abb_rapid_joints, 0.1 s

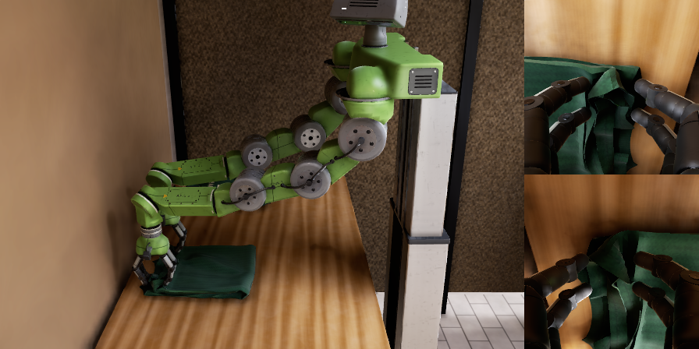R joints -9 45 16 25 148 103 -24, 660 -109 846, -1 0 -100, -100 0 1, 45, tips 18 -31 146, 18 31 146, -18 31 146, -18 -31 146. L joints -12 46 14 25 32 -102 -137, 660 80 847, 1 0 -100, 100 0 1, 45, tips 18 31 146, 18 -30 147, -18 -30 146, -18 31 147. Torso joints 745. Base. Camera 274 1456 1731, 4 -93 -37, -100 -3 -3
T_ROB_R: MoveAbsJ [-8.8,45.0,15.5,24.8,147.6,103.3,-23.8], vmax, fine, tool0;
T_ROB_R: g_MoveTo 45.1;
T_ROB_R: Set_thumb [18.1,-30.6,146.4];
T_ROB_R: Set_index [18.4,30.6,146.4];
T_ROB_R: Set_middle [-18.4,30.7,146.5];
T_ROB_R: Set_ring [-18.4,-30.8,146.5];
T_ROB_L: MoveAbsJ [-11.6,46.3,14.0,25.0,31.7,-102.1,-136.8], vmax, fine, tool0;
T_ROB_L: g_MoveTo 45.1;
T_ROB_L: Set_thumb [18.1,30.7,146.4];
T_ROB_L: Set_index [18.4,-30.4,146.5];
T_ROB_L: Set_middle [-18.4,-30.3,146.4];
T_ROB_L: Set_ring [-18.4,30.7,146.6];
Set_torso [744.6];
Set_base [0.0,0.0,0.0];

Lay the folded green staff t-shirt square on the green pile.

T_ROB_R: MoveAbsJ [-8.7,43.8,17.2,25.3,147.0,104.7,-24.5], vmax, fine, tool0;
T_ROB_R: Set_thumb [18.3,-30.8,146.1];
T_ROB_R: Set_index [18.4,31.1,146.2];
T_ROB_R: Set_middle [-18.4,30.2,146.2];
T_ROB_R: Set_ring [-18.4,-30.1,146.4];
T_ROB_L: MoveAbsJ [-11.6,44.8,15.9,25.7,32.4,-103.6,-136.1], vmax, fine, tool0;
T_ROB_L: Set_thumb [18.0,30.6,146.4];
T_ROB_L: Set_index [18.4,-30.1,146.5];
T_ROB_L: Set_middle [-18.4,-30.0,146.4];
T_ROB_L: Set_ring [-18.4,31.0,146.3];
Set_base [-0.2,0.0,0.0];
